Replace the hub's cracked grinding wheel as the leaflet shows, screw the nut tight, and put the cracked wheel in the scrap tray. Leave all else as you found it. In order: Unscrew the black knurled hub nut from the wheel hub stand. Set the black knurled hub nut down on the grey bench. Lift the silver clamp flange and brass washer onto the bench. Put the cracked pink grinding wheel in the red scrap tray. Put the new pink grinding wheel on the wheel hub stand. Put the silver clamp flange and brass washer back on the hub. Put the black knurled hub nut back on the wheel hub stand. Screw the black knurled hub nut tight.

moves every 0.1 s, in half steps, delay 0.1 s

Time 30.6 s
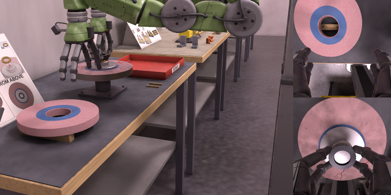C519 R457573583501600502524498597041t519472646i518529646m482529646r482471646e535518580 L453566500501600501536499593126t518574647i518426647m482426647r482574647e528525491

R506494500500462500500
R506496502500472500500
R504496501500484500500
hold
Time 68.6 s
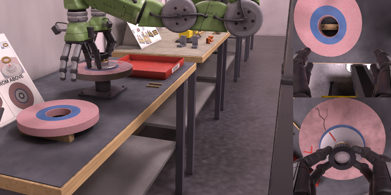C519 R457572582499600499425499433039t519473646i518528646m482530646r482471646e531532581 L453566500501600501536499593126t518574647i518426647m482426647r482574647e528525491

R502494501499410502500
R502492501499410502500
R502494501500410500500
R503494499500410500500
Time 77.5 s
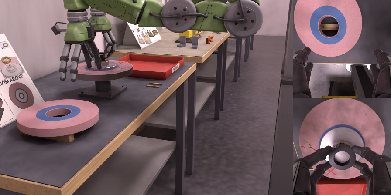C519 R456572582499600501406499535039t519472646i518528646m482529646r482471646e531533580 L453566500501600501536499593126t518574647i518426647m482426647r482574647e528525491

R506492502500482500500
R504492501499470502500
R504490501499460502500
R506490502500450500500
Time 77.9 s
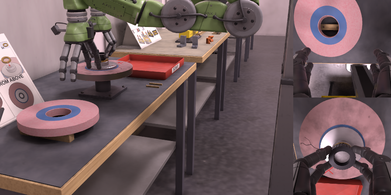C519 R456572582498600501402498519039t519472646i518528646m482529646r482471646e531533580 L453566500501600501536499593126t518574647i518426647m482426647r482574647e528525491

R504490501500438500500
R504490501500426500500
R504492501500416500500
R504492501500410500500
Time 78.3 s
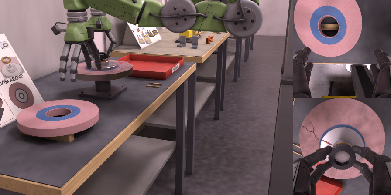C519 R457572582499600500405499470039t519472646i518528646m482529646r482470646e531532580 L453566500501600501536499593126t518574647i518426647m482426647r482574647e528525491

R504492501498408499500
R504496501498410499500
R504496501500410500500
R504496499500410500500
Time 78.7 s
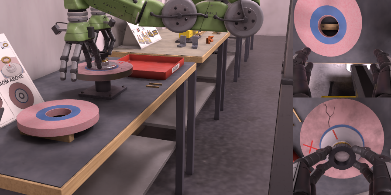C519 R457571582499600499445498417039t519472646i518528646m482529646r482471646e531530581 L453566500501600501536499593126t518574647i518426647m482426647r482574647e528525491

R504496499500410500500
R504494501500410500500
R504496501500410500500
R504494499499410502500
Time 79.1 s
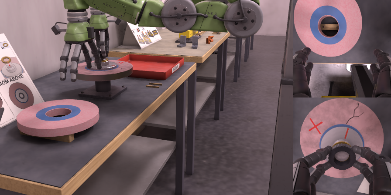C519 R458570582500600498510498400039t519472646i518528646m482529646r482471646e532528581 L453566500501600501536499593126t518574647i518426647m482426647r482574647e528525491

R504494501499410502500
R504496501500412500500
R504494501500410500500
R504494499500408500500
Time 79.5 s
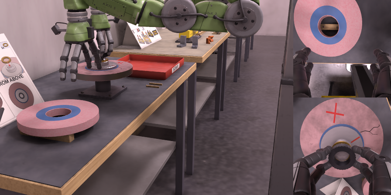C519 R458570583501600499563498423039t519472646i518528646m482529646r482471646e532527581 L453566500501600501536499593126t518574647i518426647m482426647r482574647e528525491

R504494501500410500500
R504496499500410500500
R504494501499410502500
R504494501499410502500
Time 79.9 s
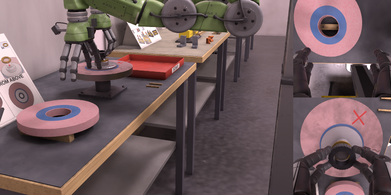C519 R458570583502600499598498480039t519472646i518528646m482529646r482471646e533524580 L453566500501600501536499593126t518574647i518426647m482426647r482574647e528525491

R504494501500410500500
R504496499500410500500
R503494499499410502500t499516495i500476492
R504494501499410502500t499515495m500474491r500526491
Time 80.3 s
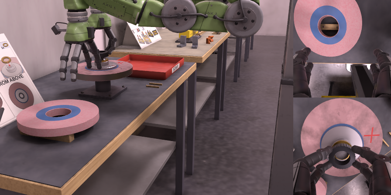C519 R458569583502600500584498553037t519474646i518527646m482530646r482470646e534520580 L453566500501600501536499593126t518574647i518426647m482426647r482574647e528525491

R504494501500410500500
R504496501500418500500t499514496i500481494m500477492r500521493
R502494501500428500500t499513496i500482494m500478493
R504494501500440500500i500483495r500520494
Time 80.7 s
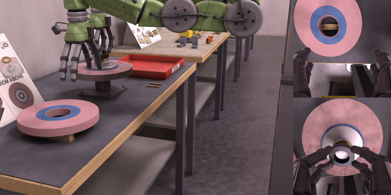C519 R457569583501600501536498593036t519473646i518525645m482529646r482472646e534516580 L453566500501600501536499593126t518574647i518426647m482426647r482574647e528525491

R504494501499448502500m500479494r500519494
R504496501499462502500t499512497i500484495
R504494501500474500500
R504496501500484500500m500480494
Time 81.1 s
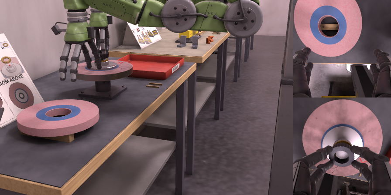C519 R457568583500600501504499600036t519473646i518525645m482529646r482472646e534515580 L453566500501600501536499593126t518574647i518426647m482426647r482574647e528525491

hold
Ri500485496r500518495
hold
hold
R504498501i500486496m500481494
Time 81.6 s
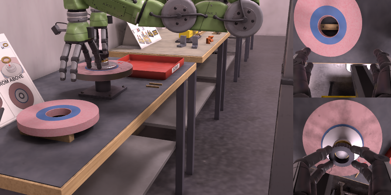C519 R457568583500600501497499600036t519473646i518525645m482528646r482472646e534515580 L453566500501600501536499593126t518574647i518426647m482426647r482574647e528525491

R504500501t499511497
R504502501r500517495
hold
R504502501
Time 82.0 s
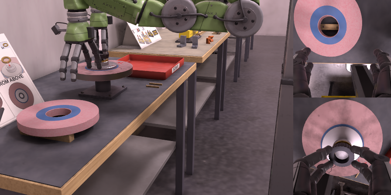C519 R457569583500600501497499600036t519473646i518525645m482528646r482472646e534515580 L453566500501600501536499593126t518574647i518426647m482426647r482574647e528525491

hold
R504496501
hold
hold
Rm501482495r501518494
